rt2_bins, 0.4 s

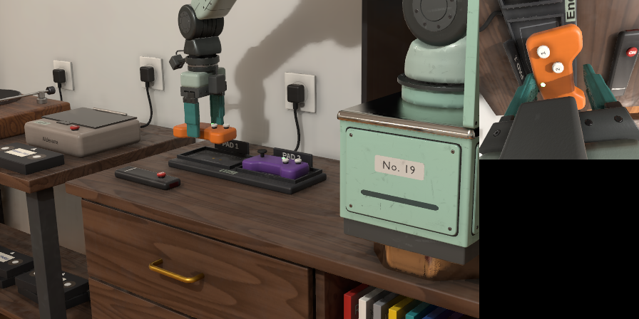R 614 -126 93, 0 0 -100, -10 100 0, 70. Camera -545 1039 487, 65 -71 -27, -74 -67 -4

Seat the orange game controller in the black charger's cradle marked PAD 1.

0 130 119 118 129 128 114 91
